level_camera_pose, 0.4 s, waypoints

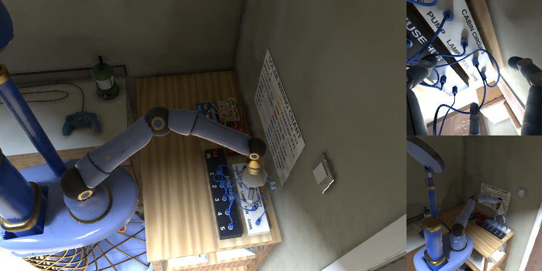R 243 1168 530, 13 97 -20, 65 -23 -72, 123, tips 0 -73 143, 60 35 145, -57 33 146. Base. Camera 2098, 3 83 56, 100 -4 0
R561792382513597480565477428123t500500500i500500500m500500500 B500500500

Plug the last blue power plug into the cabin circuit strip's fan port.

R547769383504600493567492426115t500506502i495496501m501500501
